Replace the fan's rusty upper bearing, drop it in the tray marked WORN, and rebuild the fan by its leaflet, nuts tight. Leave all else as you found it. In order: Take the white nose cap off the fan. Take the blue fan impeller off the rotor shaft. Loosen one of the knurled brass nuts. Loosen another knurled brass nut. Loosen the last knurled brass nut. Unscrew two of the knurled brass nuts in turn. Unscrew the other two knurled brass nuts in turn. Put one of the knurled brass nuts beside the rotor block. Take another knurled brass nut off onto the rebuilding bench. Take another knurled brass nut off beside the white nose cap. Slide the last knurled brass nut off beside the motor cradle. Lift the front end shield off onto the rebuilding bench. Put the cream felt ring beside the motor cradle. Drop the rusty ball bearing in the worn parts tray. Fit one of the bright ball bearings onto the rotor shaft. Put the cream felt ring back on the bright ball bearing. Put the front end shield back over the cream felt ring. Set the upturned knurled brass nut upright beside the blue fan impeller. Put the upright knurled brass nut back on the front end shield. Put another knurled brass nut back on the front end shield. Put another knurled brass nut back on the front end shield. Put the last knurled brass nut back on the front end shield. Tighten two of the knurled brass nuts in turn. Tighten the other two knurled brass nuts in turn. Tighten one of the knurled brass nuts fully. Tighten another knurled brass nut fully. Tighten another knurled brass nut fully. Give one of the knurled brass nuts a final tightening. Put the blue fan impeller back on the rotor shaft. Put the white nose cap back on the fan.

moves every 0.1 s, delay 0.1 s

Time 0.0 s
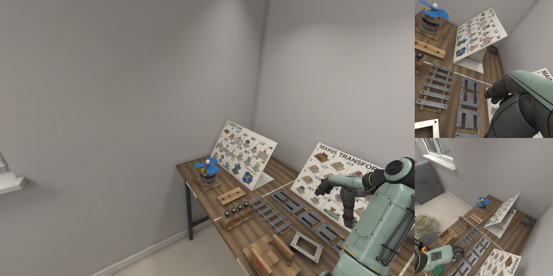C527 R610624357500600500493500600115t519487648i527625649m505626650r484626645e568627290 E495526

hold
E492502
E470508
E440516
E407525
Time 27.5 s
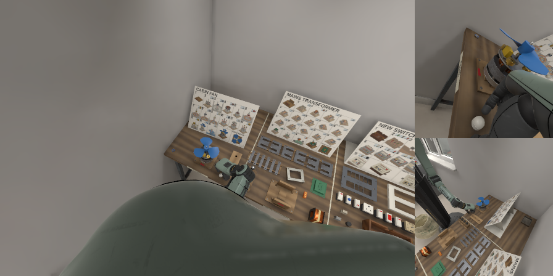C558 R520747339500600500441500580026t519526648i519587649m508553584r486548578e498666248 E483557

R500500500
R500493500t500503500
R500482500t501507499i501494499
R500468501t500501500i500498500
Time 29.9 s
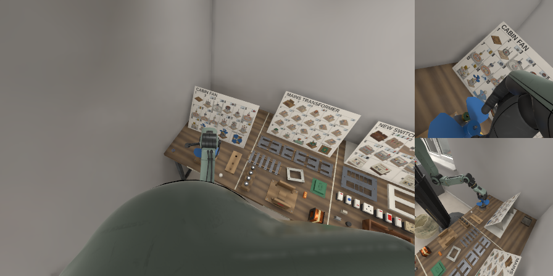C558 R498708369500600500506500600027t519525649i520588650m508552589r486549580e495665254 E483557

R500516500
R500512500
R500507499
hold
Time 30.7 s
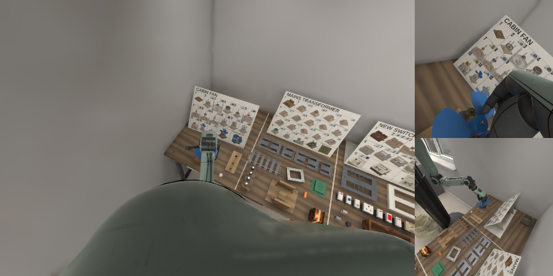C558 R497714369500600500508500600026t519526649i520588650m508552589r486549580e495665253 E483557

R500501500t500511500i501488500
Rt500500499i501492500
Rt500497500i501494500
Rt501509498i502489497m500500499r500500499
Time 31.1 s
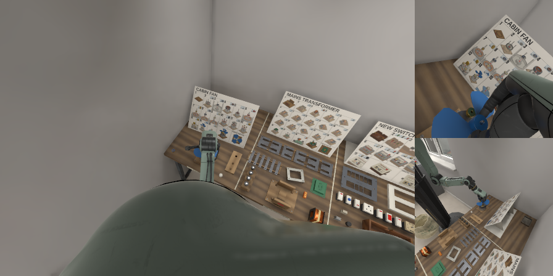C558 R498714369500600500508500600014t519533649i520579651m508552589r486549580e495665253 E483557

Rt502521495i503481494m500500496r500500496
Rt502528491i504475490
Rm500500496r500500496
Rt502523493i504478492m500500496r500500497
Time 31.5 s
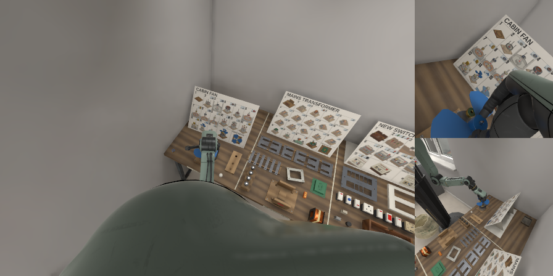C558 R498715369500600500508500600010t519535648i521576650m508553586r486549576e495665253 E483557

Rt502515497i502485496m500500496r500500497
Rt502511498i502489497m500500496r500501497
R500500500i502488497m500500496r500501497
R500497500t502514496i502485495m500500496r500501497
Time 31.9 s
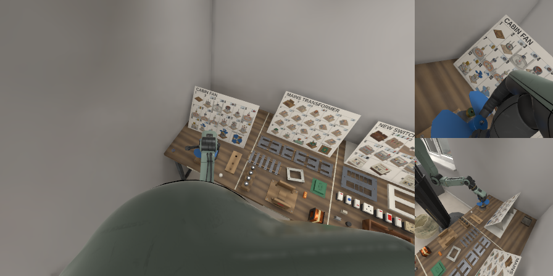C558 R497715369500600500508500600011t519535649i521576650m509553581r486549572e495665253 E483557

R500491501t502513496i502487496m500500497r500501497
R500480501m500501497r500501497
R499469501t502516496i502484496
R495464505t502514497i502487496m500501498r500501498
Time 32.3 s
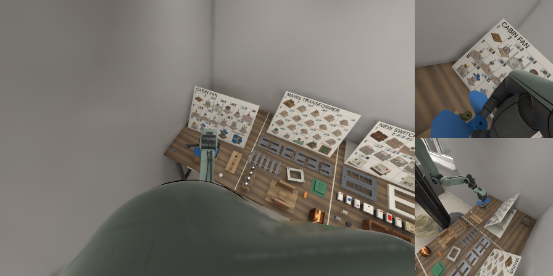C558 R498709369500600500508500600011t519534648i521576650m509553577r486551569e495665253 E483557

R489463512t502516496i502484495r500501499
R477482526500499500500t502519495i503482494
R466505537499497500500t503522494i504480493
R462518541499497500500t503524493i504478492
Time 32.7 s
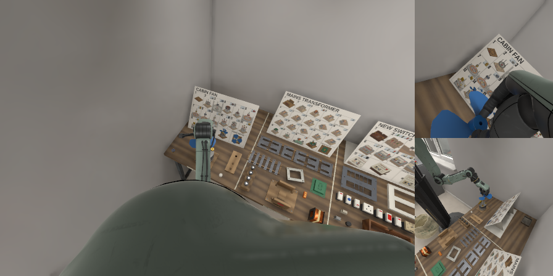C558 R490698377500600500507500600011t519535649i521575650m509554575r486551567e494664262 E483557

R462522541500497500500t503526492i504475491
R465525538501497500500
R468527535
R474529527501498501500t504526492
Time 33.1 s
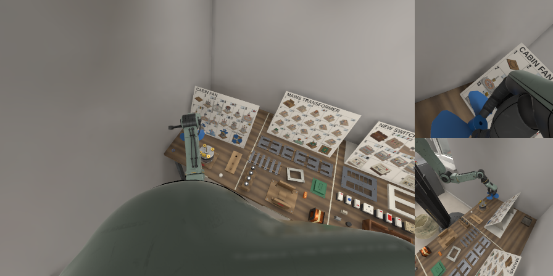C558 R475708395501600499503501600011t519535649i521575650m509554575r486552567e490659278 E483557

R482530519
R489530512
R493529508t504525492i504476492
R496530504
